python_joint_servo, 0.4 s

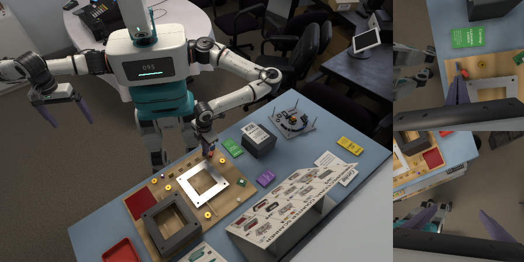R joints 124 68 -89 119 -62 112 -124, 330 -304 306, 0 0 -100, -1 -100 0, 128. L joints 77 53 -89 126 -102 87 13, 353 197 46, 0 0 -100, 86 51 0, 2. Torso joints 396. Base. Camera 947 166 930, -63 0 -78, 9 99 -7
right.servo_j([2.167, 1.190, -1.555, 2.070, -1.083, 1.951, -2.157])
right.gripper.move(0.128)
left.servo_j([1.348, 0.927, -1.558, 2.194, -1.773, 1.516, 0.234])
left.gripper.move(0.002)
torso.move(0.396)
base.move(0.000, 0.000, 0.000)

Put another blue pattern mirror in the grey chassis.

left.servo_j([1.386, 0.937, -1.522, 2.206, -1.709, 1.550, 0.212])
left.gripper.move(0.000)
